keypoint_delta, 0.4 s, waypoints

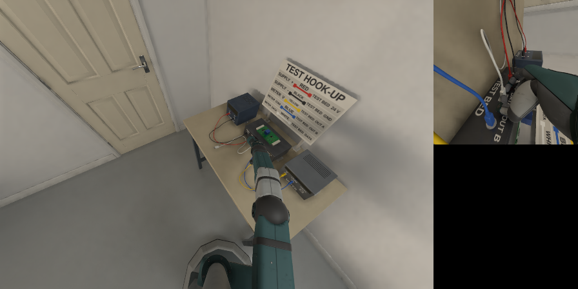R 267 784 548, 60 71 36, -54 3 84, 4, tips 19 33 106, 20 59 108, 6 45 62. Base. Head 100 56. Camera 832, 0 82 57, 100 0 0

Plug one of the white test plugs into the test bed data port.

R504499501499499503504498496t500515493i501484491m500500500 B500500500 E499500
